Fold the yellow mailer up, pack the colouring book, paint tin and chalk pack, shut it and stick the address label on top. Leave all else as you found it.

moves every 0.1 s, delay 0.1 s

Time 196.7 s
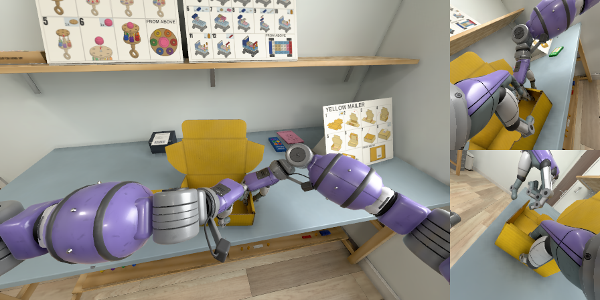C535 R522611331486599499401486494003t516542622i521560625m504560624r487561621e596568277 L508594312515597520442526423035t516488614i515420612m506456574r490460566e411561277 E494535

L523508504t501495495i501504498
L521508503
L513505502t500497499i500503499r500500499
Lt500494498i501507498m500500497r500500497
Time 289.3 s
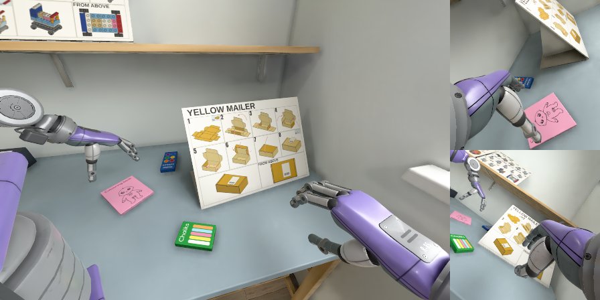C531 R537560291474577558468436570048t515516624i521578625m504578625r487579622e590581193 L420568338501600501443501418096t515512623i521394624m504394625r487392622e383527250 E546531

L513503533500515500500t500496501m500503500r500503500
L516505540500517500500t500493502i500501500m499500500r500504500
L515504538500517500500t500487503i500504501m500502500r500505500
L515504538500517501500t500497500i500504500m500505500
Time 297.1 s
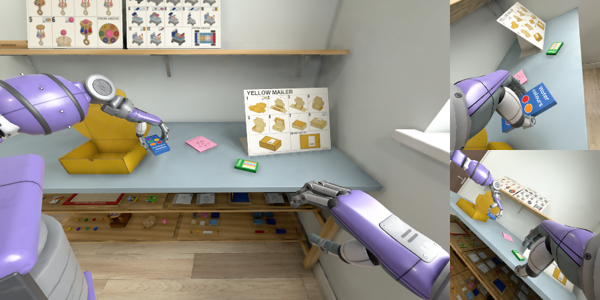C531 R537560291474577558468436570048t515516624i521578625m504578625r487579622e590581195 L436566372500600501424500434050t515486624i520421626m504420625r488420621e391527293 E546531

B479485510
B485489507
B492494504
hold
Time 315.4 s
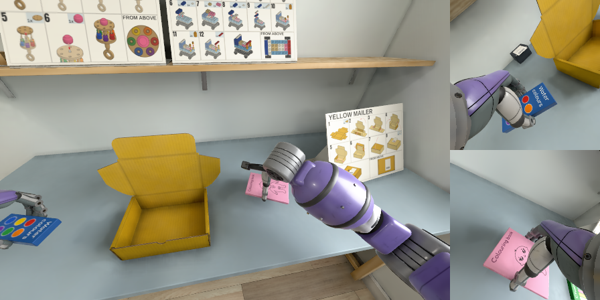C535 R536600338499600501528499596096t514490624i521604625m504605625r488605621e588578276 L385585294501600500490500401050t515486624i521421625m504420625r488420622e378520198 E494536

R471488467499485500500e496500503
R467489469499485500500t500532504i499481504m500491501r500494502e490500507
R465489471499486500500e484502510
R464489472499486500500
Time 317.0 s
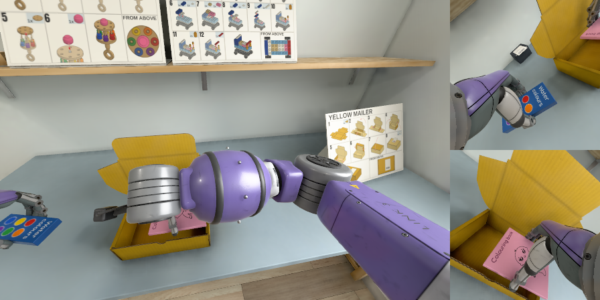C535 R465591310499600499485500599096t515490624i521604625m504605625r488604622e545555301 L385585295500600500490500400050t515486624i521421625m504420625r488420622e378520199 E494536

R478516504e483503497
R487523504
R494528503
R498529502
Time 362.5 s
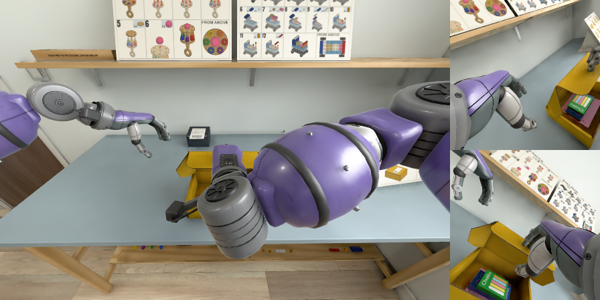C535 R499569324500585552500448585049t515516624i521578625m504581625r487579622e570522296 L449563346531595504458518411062t515492625i521415625m504414625r487414622e384529260 E500536

R501508501492501500500t500497500
R501508503491500500500t500496500i500504500m500499500r500503500
R501508503491500500500
R501508506491500499500t500496500i499505500m500503501r501504500
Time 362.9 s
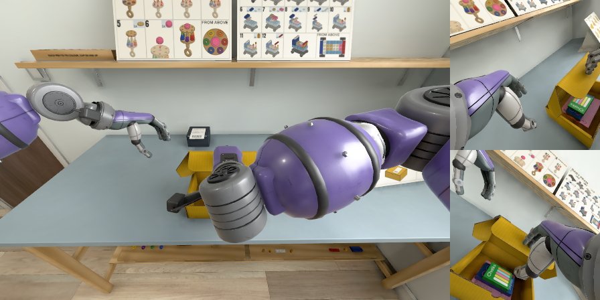C535 R499571324499591542501458591056t515512624i521583625m504583625r487583622e571523296 L449563346531595504458518411062t515492625i521415625m504414625r487414622e384529260 E500536

R500506513491500499500
R500505519490500500500r500502500e505498498
R501505523490500500500e503498498
R501503522493500500500i500500501e502498499
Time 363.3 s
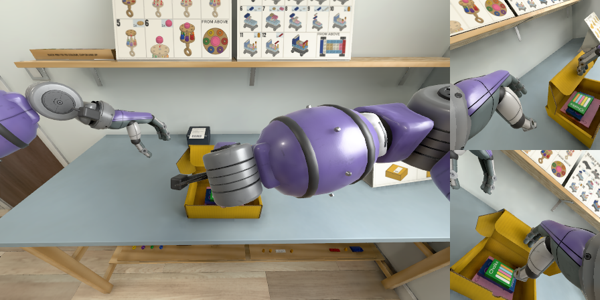C535 R499572328499595531500469595062t515509624i520587625m504586626r488586622e574522295 L449562346531595504458517411062t515492625i521415625m504414625r487414622e384528260 E500536

R501502517496500500500e501500499
R501503510
R500502509
R500500503i501501500
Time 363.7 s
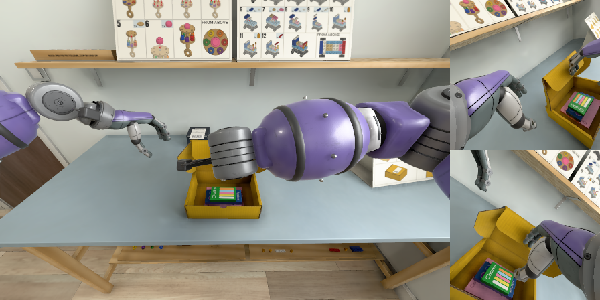C535 R499574335499596526500474596062t515509624i520586626m504586626r487586622e575523295 L449563346531595504458518411062t515492625i521415625m504414625r487414622e384529260 E500536

R500488489
R500476481
R500465487e500477495
R500465496e500478495
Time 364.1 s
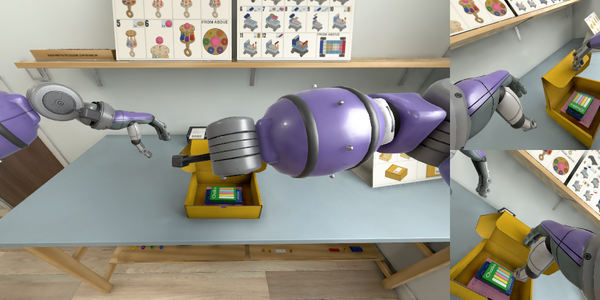C535 R499566330499597526500474597062t515509624i521586626m504586626r487586622e575520294 L449563346531595504458518411062t515492625i521415625m504414625r487414622e384529260 E500536

R500480500i500499500
hold
hold
R499500500
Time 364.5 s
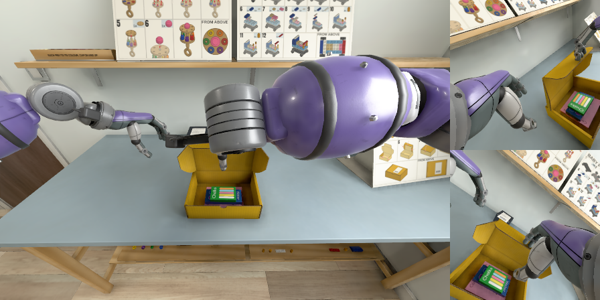C535 R499559330500597526500474597062t515509624i521586626m504586626r487586622e575514293 L449563346531595504458517411062t515492625i521415625m504414625r487414622e384529260 E500536

R500495501t500499500i500501500m500501500r500501500 L502499500501501501500t500503500i500497500m500497500r500497500
R504483503500497499500 L508496501503503503500
R509477505500494499500t500496500i500503500m500503500r500504500 L513493501505504505500t500504500i500497500m500497500r500496500
R514484508501491498500 L514491501505505505500t500504500i500497500m500497500r500497500
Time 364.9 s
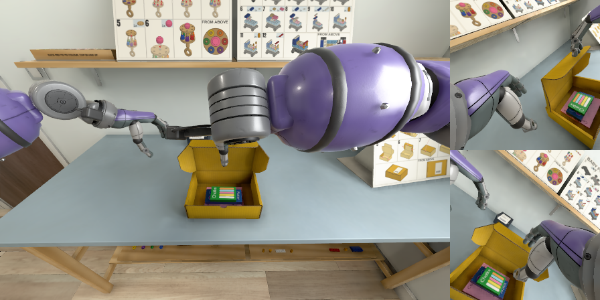C535 R500554330500597526497474597064t515508624i521586626m504587626r487587622e577513292 L451562346528596506455519413067t515494625i521412625m504412625r487411622e384528261 E500536

R517493510501488498500t500495500i500504500m500504500r500504500 L514492502505505505500t500504500i500496500m500496500r500496500
R519498511501487498500r500503500 L514492502505505505500t500504500i500496500m500496500r500496500
R519500511501487498500t500496500i500504500m500504500r500504500e529504484 L515492501505506505500t500504500i500496500m501496500r500496500
R518500511501487498500t500496500i500504500m500504500r500504500e527505484 L514492501506505505500t500504500i500496500m501496500r500496500
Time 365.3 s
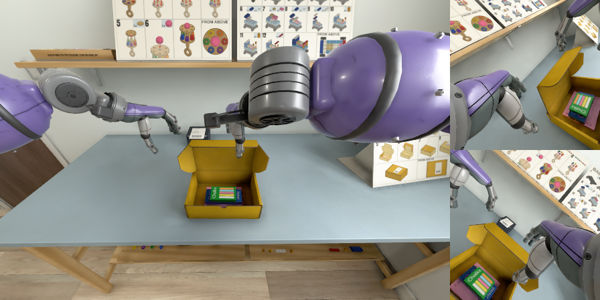C535 R508551335498596527479473594073t515503624i521591626m504591626r487591622e588514286 L457558347521597512447522418077t515499625i521407625m504407625r487406622e386527264 E500536

R519499512500486498500t500495500i500505500m500505500r500504500 L514493502506505505500t500504500i500496500m500496500r500496500
R519500512500486498500r500504500 L514493502505505505500t500504500i500496500m500495500r500496500
R519500512501487498500t500496500i500504500m500504500r500505500 L514492501505505505500t500504500i500496500r500496500
R519500512501487498500t500497500i500503500m500504500 L514492501505506505500t500504500i500496500m500496500r500496500
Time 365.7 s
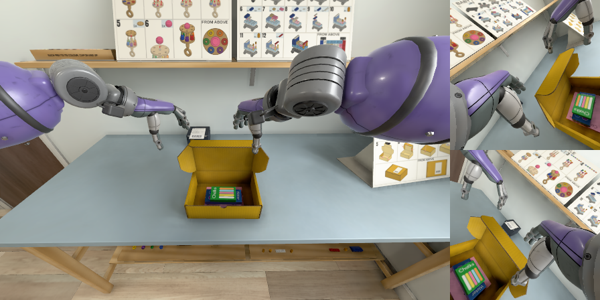C535 R516551340496596527459474587084t515497624i521596626m504596626r487597622e598517280 L463555348515597519439524424088t515505625i521402625m504402625r487401622e389525267 E500536

R519499512500486498500t500495500i500504500m500505500r500504500 L514492501505506505500t500504499i500497500m500496500r500496500
R519500512501486498500i500503500r500503500 L514493502506505505500t500504499i500496500m500495500r500496500
R519500511501487498500t501496499i500504499m500504499r500504500 L512494501505504505500
R519500512501487497500m500504499r500504499
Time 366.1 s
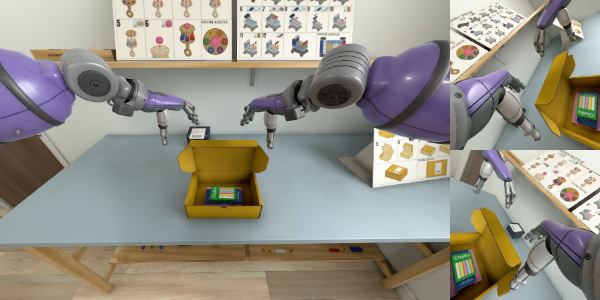C535 R524551345493596527441475577095t515492624i522602626m504601626r487602622e604519274 L469551349509596526431525432096t515510624i521396625m504396625r487396622e392523271 E500536

R516499510501489498500
R508500505500494499500t500499500e502498497
Le500496499
hold
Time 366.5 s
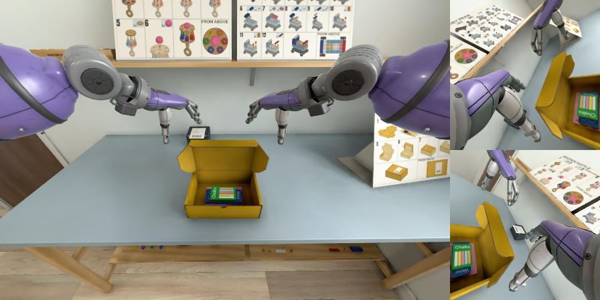C535 R529551348492596526431476568096t515489623i522604625m504605625r487605621e607520272 L469551349508596526430524433096t515511623i521398625m504395625r487396622e393522272 E500536

hold
R500501500500500500500
hold
R500501500 L500501500
R501513501502498502500 L500513502502502498500
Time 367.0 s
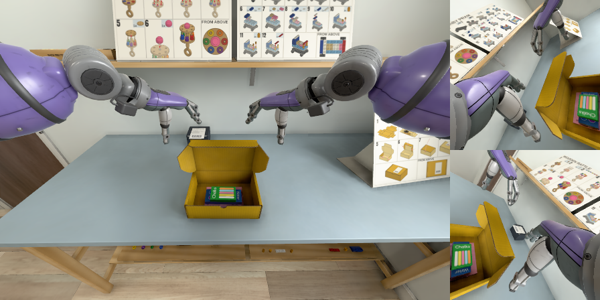C535 R529551348492596527431476568096t515489624i522604625m504605625r487605621e607520272 L469551349508596527430524433096t515511623i521398625m504395625r487396622e393521272 E500536

R502528503504497503500m500499500r500499500 L499528503503504497500
R502536505504496504500 L498537504504504496500
R502536505504496504500i499499500m500497500r500497500 L499537504505504495500t500499500i499500500m500502500r500501500
R500526502503497503500t500502501m500498501 L500526502t500498501m500501500r500502500
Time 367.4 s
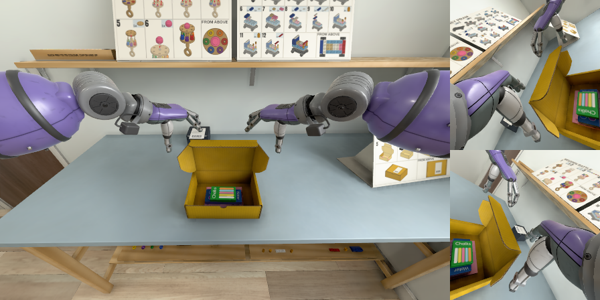C535 R529561350487594530429470564096t515489624i522604625m504604625r487605621e609526271 L469561350513595530428530437096t515511623i521398625m504395625r487396622e391527270 E500536

R499511499502499502500t500509502i500496501m500496501r500496500 L501510500501501498500t500490502i500505501m500504500r500505500
R498502498t500503500i500500499 L502502498501500499500t500495501i500502500m500504500r500503500
R498501498500501501500t500504500i500501499m500496500r500496500 L503502497501499499500t500498501m500501500r500504500
R497502498500501501500m500496500r500496500 L503502498t500489502i500504501m500503500r500504500
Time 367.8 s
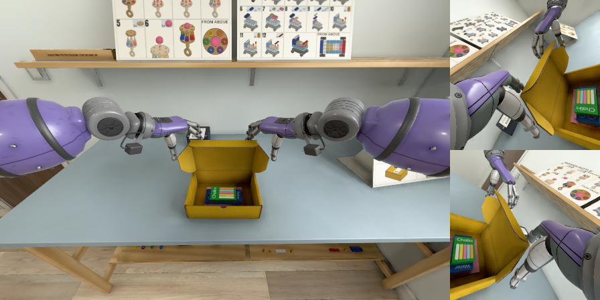C535 R529568350484593533429466561089t515494625i521597627m504600626r487600621e610530270 L470567350517593533428534440089t515504625i521402626m504399625r487400622e390531269 E500536

R497502498501500501500i500502498m500496499r500496500 L502502499t500500499i500503500m500504500r500503500
R498502498501500501500i501498498m500496499r500496501 L502502498500500499500t501501499i500503499m500505500r500504500
R498501498500501501500t500501499i501497498m500495500r500496501 L503501498501499499500t501503498m500505500r500504500
R498501498501501502500t500504500i500509498r500496500 L503500498501499498500t500500499i500503500m500505500r500504500
